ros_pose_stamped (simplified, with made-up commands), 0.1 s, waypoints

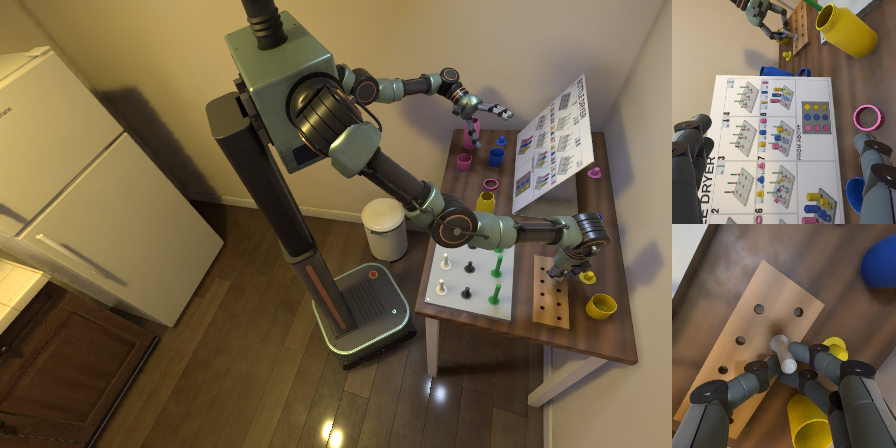R 540 -503 65, 15 4 -99, 98 -11 15, 0, tips 0 -9 144, 12 11 146, -12 2 144. L 640 -38 215, 16 -88 -44, -35 36 -86, 126, tips 0 75 145, 12 -74 147, -12 -74 147. Base. Camera -36 -755 994, 7 63 -77, 90 -37 -23
right_pose: {position: {x: 0.5400, y: -0.5027, z: 0.0654}, orientation: {x: 0.741, y: 0.667, z: 0.072, w: 0.036}}
right_gripper: {position: 0.0000}
right_thumb: {thumb_x: 0.0000, thumb_y: -0.0093, thumb_z: 0.1438}
right_index: {index_x: 0.0115, index_y: 0.0114, index_z: 0.1463}
right_middle: {middle_x: -0.0115, middle_y: 0.0015, middle_z: 0.1436}
left_pose: {position: {x: 0.6404, y: -0.0382, z: 0.2149}, orientation: {x: 0.193, y: -0.825, z: 0.530, w: 0.026}}
left_gripper: {position: 0.1261}
left_thumb: {thumb_x: 0.0000, thumb_y: 0.0751, thumb_z: 0.1454}
left_index: {index_x: 0.0115, index_y: -0.0739, index_z: 0.1466}
left_middle: {middle_x: -0.0115, middle_y: -0.0741, middle_z: 0.1465}
base: {forward: 0.0000, left: 0.0000, turn_left: 0.000}

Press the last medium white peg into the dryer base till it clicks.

right_pose: {position: {x: 0.5400, y: -0.5027, z: 0.0694}, orientation: {x: 0.739, y: 0.670, z: 0.068, w: 0.034}}
right_thumb: {thumb_x: 0.0000, thumb_y: -0.0011, thumb_z: 0.1401}
right_index: {index_x: 0.0115, index_y: -0.0014, index_z: 0.1415}
right_middle: {middle_x: -0.0115, middle_y: -0.0015, middle_z: 0.1419}
left_pose: {position: {x: 0.6403, y: -0.0381, z: 0.2150}, orientation: {x: 0.193, y: -0.825, z: 0.530, w: 0.026}}
base: {forward: 0.0001, left: 0.0002, turn_left: 0.000}
